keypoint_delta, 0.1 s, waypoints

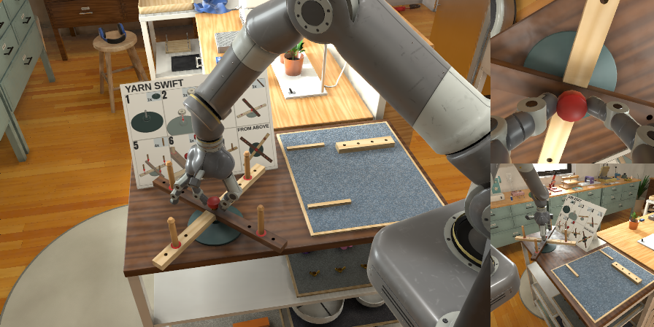R -108 793 818, -4 100 1, -93 -3 37, 27, tips 0 -27 176, 30 95 176, 0 23 177, -30 97 175. Base. Camera 885, -2 64 77, 100 4 0

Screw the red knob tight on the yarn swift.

R499500499475499494530500517t500515494i500499501m500477492r500497501 B501500500
